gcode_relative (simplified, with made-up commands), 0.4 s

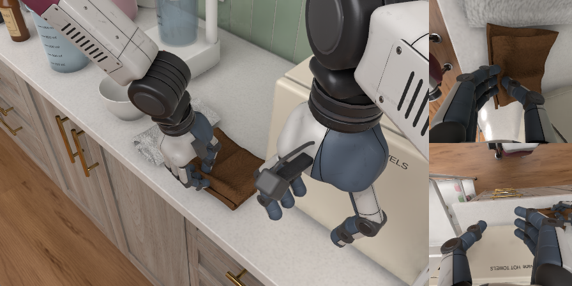R 510 -165 1096, 0 0 -100, 0 100 0, 50, tips 0 -35 144, 23 33 146, 0 33 146, -23 33 146. L 592 100 895, 28 -4 -96, 95 -13 28, 4, tips 0 11 145, 23 -9 146, 0 -11 147, -23 -9 147. Camera 247 -270 1460, 51 50 -70, 70 -72 0

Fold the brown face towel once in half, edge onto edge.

T1 G91 G1 X0.0 Y0.0 Z0.0 A0.0 B0.0 C0.0 S50.4
T2 G91 G1 X0.0 Y0.5 Z-0.1 A0.0 B0.0 C0.0 S23.7
T2 M100 (thumb) 0.0 9.9 0.2
T2 M100 (index) 0.0 -10.2 0.8
T2 M100 (middle) 0.0 -9.2 0.2
T2 M100 (ring) 0.0 -9.2 0.0
